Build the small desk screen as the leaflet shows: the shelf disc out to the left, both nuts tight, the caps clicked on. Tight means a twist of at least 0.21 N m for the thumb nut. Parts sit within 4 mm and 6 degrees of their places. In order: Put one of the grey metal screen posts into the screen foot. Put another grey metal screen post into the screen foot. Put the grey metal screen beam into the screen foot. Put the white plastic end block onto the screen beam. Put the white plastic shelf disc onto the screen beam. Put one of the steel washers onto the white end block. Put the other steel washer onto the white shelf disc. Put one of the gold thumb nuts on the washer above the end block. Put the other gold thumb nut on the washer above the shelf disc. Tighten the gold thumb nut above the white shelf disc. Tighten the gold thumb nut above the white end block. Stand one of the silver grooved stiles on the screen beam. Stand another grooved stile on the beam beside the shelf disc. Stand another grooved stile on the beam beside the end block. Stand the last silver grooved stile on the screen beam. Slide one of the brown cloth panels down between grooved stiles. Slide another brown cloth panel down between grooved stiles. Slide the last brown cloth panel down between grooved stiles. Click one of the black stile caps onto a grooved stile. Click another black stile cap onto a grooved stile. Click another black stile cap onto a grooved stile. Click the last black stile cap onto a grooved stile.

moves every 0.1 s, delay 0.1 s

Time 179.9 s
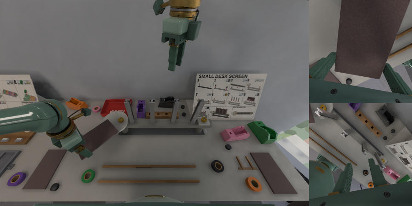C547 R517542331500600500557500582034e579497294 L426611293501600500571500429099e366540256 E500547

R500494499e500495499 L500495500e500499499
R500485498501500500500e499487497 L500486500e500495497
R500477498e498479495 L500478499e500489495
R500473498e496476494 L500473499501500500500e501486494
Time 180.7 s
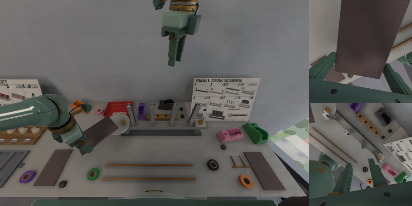C547 R517540334500600501557500582034e577496295 L426609297500600501571500429099e366543257 E500547

R500487500e499486500 L501486500e502491498
R500493500500500500500e500491501 Le502495499
L500498500500500500500
hold
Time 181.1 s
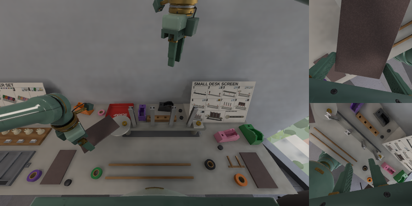C547 R517542337500600500557500582034e576498297 L426611300500600501571500429099e367548259 E500547

hold
hold
R502498499 L506488509505500496500
R504497499 L513476521510499491500
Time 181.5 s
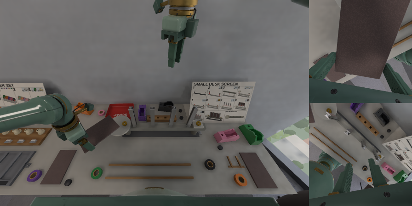C547 R517542337500600500557500582034e576499297 L426611300500600500571500429099e367548258 E500547

R504498500 L525468533515498487500
L535465540519498484500
L543466542521498483500
L549469542522498482500
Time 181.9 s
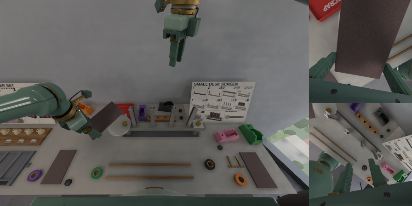C547 R518541337500600500557500582034e577498296 L433602310513598516572501431099e367546260 E500547

L554474539522498481500
L557477537522498481500
L560481534522497481500
L562484531522497482500
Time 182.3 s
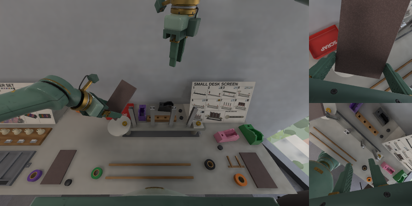C547 R518541337500600500557500582034e577498296 L456589328538580547575503434099e372551269 E500547

L563486527522498482500
L563487524522498481500
L564489520523498481500
L565491515523497481500
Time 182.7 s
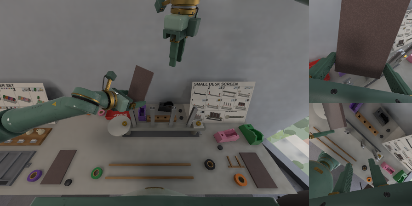C547 R518541337500600500557500582034e577498296 L482583340552551568578503438099e385566281 E500547

L564493506522497482500e557559500
L559494497520498483500e556553491
L545496488516498486500e544543484
L529497483512499490500
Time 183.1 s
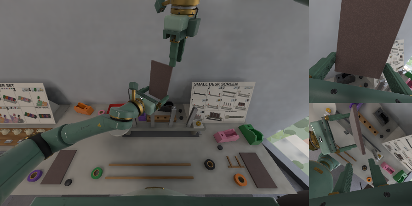C547 R518542337500600500557500582034e577498296 L507580345558515580581502441099e407589282 E500547

L514498486507499495500
hold
hold
L500500500
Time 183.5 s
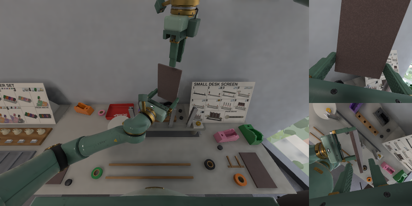C547 R518542337500600500557500582034e577499297 L515580340557500582582501443099e416598277 E500547

hold
hold
R500511497
R500523496
R500528497
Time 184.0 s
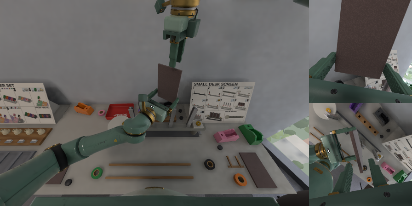C547 R518543337500600500557500582034e578499297 L515580340557501582582501443099e416598277 E500547

R500524498
R500515499
hold
hold
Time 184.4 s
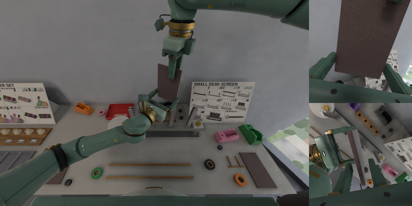C547 R518553336500600500557500582034e580504299 L515580340557501582582501443099e416598277 E500547

hold
R500499499500500500465
hold
hold
hold
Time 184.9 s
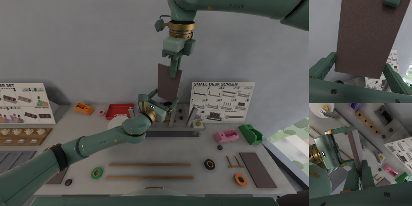C547 R518553336500600500557500582007e580504299 L515580340557501582582501443099e416598277 E500547

hold
hold
L500500499500500500514
hold
hold
L500499500
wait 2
L498500496
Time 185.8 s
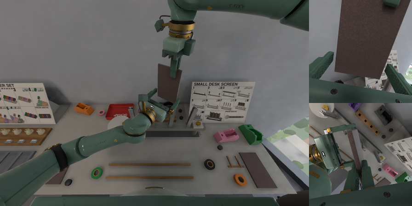C547 R518553336500600500557500582007e580504299 L515580340557501582582501443110e416598277 E500547

L494499491
L493499490
hold
hold
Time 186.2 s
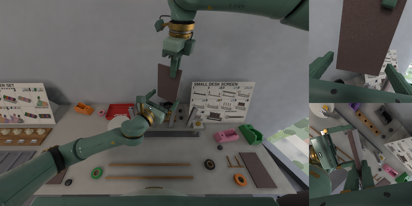C547 R518553336500600500557500582007e580504299 L513580338557501582582501443110e414598276 E500547

hold
hold
L495491496498499500500
L491481494494498501500
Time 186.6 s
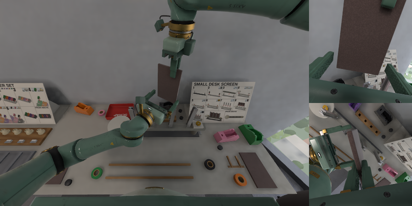C547 R518553336500600500557500582007e580504299 L513580337557501582582501443110e414599275 E500547

L490467499489497503500e506486521
R499499500500499500500 L491457506485496505500e517479533
R494500503500495500500 L488452509483495506500e523474538
R487501505500491500500 L481454508483494506500e523472535
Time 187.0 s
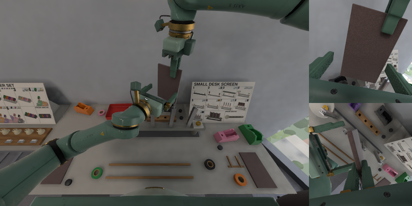C547 R518553336500600500557500582007e580504299 L509568337553514583584496447110e416594283 E500547

R479502507500488500500 L469461505483494505500e513471529
R475503508500485500500 L459469502483495505500e499470522
R473503509500483500500 L450484498483495506500e482472513
R474503509500483500500 L446498494483494506500
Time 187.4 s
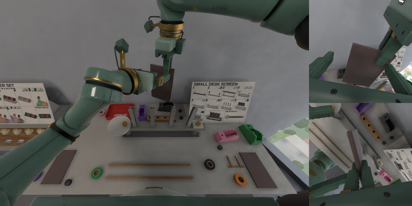C547 R512554339500600500545500589007e572507302 L500553339547535581588491453110e420582295 E500547

R474504509501484500500 L444512491482493505500
R475505509501484500500 L445520490482494505500
R475506508501484500500 L447526488482494505500
R477507508500484501500 L449530486482494506500e455489474
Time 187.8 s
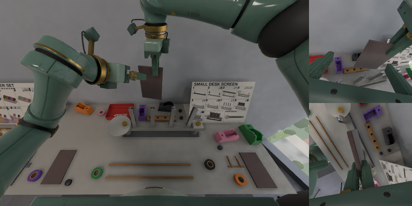C547 R501555343501600500523500597007e560511305 L478553337537556574592488463110e404573293 E500547

R482506506501487501500 L450533485482494506500e459493470
R488506504501491500500 L452534485482494505500e462494467
R494503502501495500500 L453536484482494505500e465494465
R498501500 L454537483482494506500e469494465
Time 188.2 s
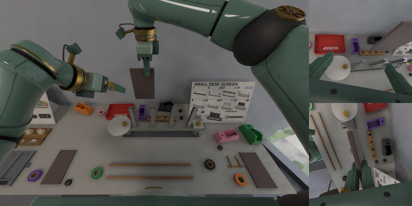C547 R493558346500600500502500600007e551516306 L457565331527575560595488472110e387570281 E500547

L455537482482494506500e474494466
L456537482483494506500
L457537482483494506500
L457538481483494506500
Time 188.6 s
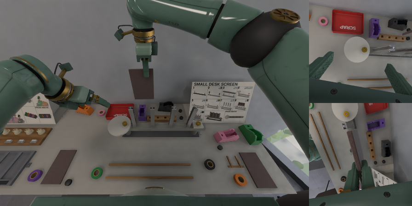C547 R492559346500600500499500600007e551516306 L436582323516591539598490484110e376568266 E500547

R500499500 L458538480483494505500e487492474
L459537480483494505500e490495477
L460537480483495506500
L460537480484495506500
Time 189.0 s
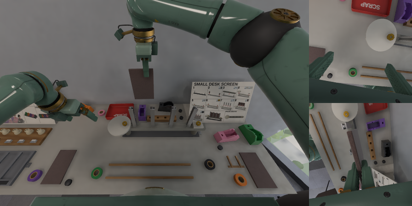C547 R492559346500600500499500600007e551516306 L421596317508598520600493493110e369565254 E500547

L460538480489496504500
L461537480494498502500e491491471
L462537480e491487469
L463537481e492482472
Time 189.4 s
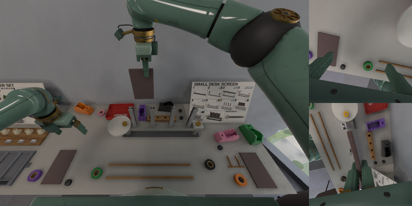C547 R492559346500600500499500600007e551516306 L402614308501600500600499500110e366562244 E500547

L464536481e493478477
L464536479e495482481
L465537478e498495479
L465537477e503513475
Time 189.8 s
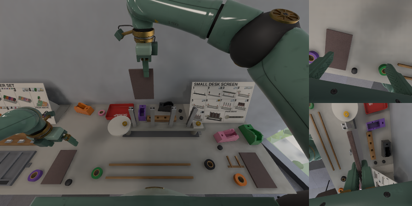C547 R492559346500600500499500600007e551516306 L389628301501600500600499500110e363555235 E500547

L465535474e507523470
L467532471
L475525473
L483517477
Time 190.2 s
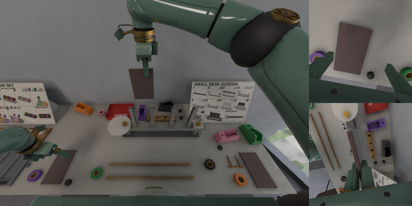C547 R492559346500600500499500600007e551516306 L372644291501600500600499500110e365561223 E500547

L491508486
hold
hold
hold
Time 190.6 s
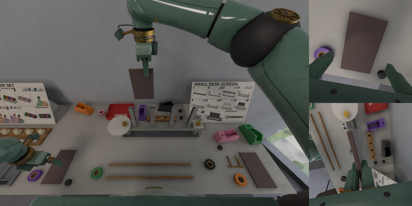C547 R492559346500600500499500600007e551516306 L367648284501600500600499500110e367564218 E500547

hold
hold
L501500500
L502500500
hold
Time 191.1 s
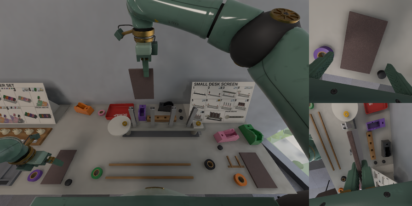C547 R492559346500600500499500600007e551516306 L368649284501600500600499500110e367564218 E500547

hold
hold
R498502486500500502500
R496505473500501503500
R497508471500501504500
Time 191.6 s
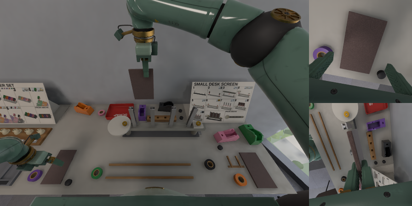C547 R492559345499600500499500600007e552516306 L368649284501600500600499500110e367564218 E500547

R499509478499500505500
R500507488
hold
R500500499
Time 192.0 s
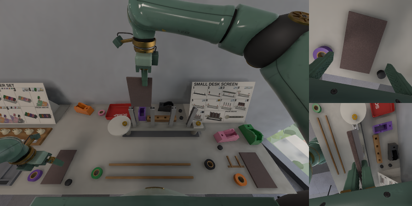C547 R491563336494600501500499600007e560517307 L368649285501600500600499500110e367564218 E500547

hold
R500500499
R500502500
R500504500
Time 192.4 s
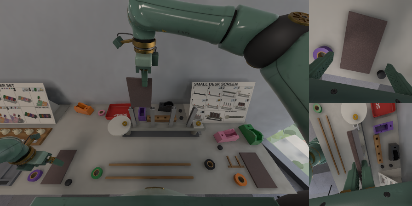C547 R491563335494600500500500600007e560517307 L368649284501600500600499500110e367564218 E500547

R501505500
R501504499
R502503499
R501503500500500499500
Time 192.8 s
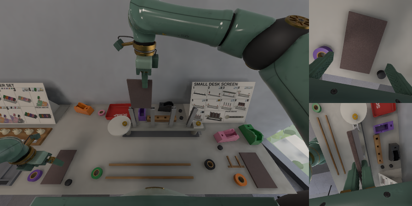C547 R491565336494600500500500600007e560518307 L368649284501600500600499500110e367564218 E500547

R500504500
R498504499500500498500
R497504499
R497503500500500498500
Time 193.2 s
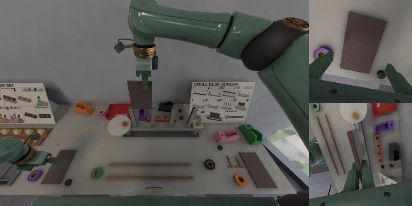C547 R491567335496600500500500600007e559519307 L368649284501600500600499500110e367564218 E500547

hold
hold
hold
R499507499500500499500
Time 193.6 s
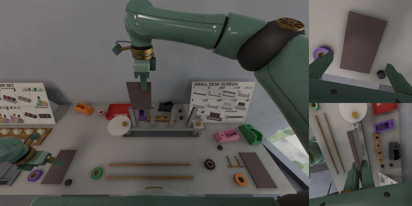C547 R490567336497600500500500600007e558519307 L368649284501600500600499500110e367564218 E500547

R498517499500501498500
R498527500
R500533500
R501539499
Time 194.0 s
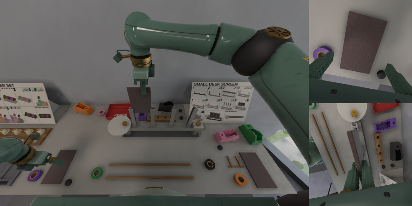C547 R489576336499600500501500600007e557523308 L368649284501600500600499500110e367564218 E500547

R501541499
R500542499
R500542499
R500540499
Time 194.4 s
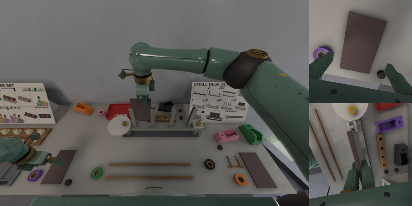C547 R489593336499600500501500600007e557533309 L368649284501600500600499500110e367564218 E500547

R501535499
R501526499
R500517499
R500507499
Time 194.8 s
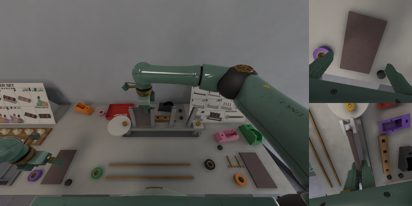C547 R489606336499600500501500600007e557543310 L368649284501600500600499500110e367564218 E500547

hold
hold
R500500500500500500515
hold
R500499499
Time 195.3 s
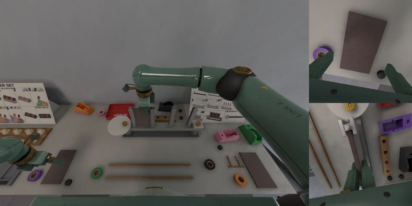C547 R489607336499600500500500600011e557544310 L368649284501600500600499500110e367564218 E500547

hold
R501499500
hold
hold
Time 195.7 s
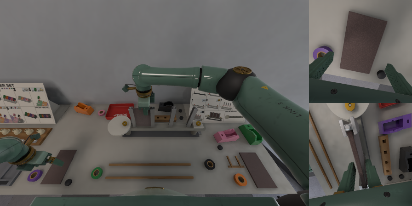C547 R489607335499600500501500600022e557544310 L368649284501600500600499500110e367564218 E500547

hold
R500490499 L499514501
R500479499 L498529503500501501500
R500470500 L498536502
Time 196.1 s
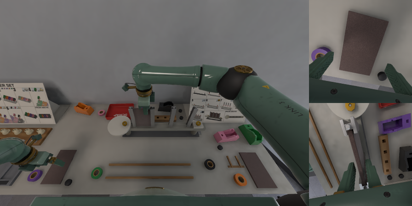C547 R489605335499600500501500600022e557543310 L368653285501600500600499500110e367565219 E500547

R501468500 L500535501
R501471500 L501527500
R500478500 L501517500
R500489500 L500508499
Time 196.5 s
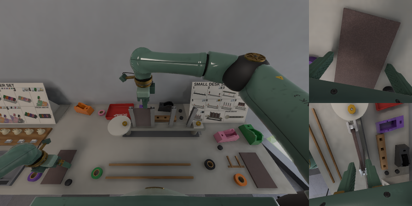C547 R489593336499600501501499600022e558535310 L367665285500600500600500500110e371575222 E500547

hold
L500500500
L500500500500500500500
R500499499
hold
L501499500
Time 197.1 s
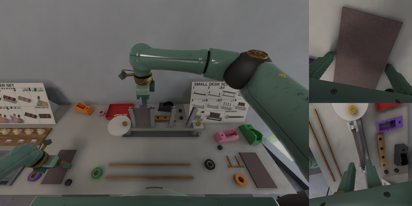C547 R489591335499600500500500600022e557534310 L367667285500600500600500500110e372576222 E500547

L501499500500500500460
L500499500500500500460
L500499499500500500460
L500499499500500500490
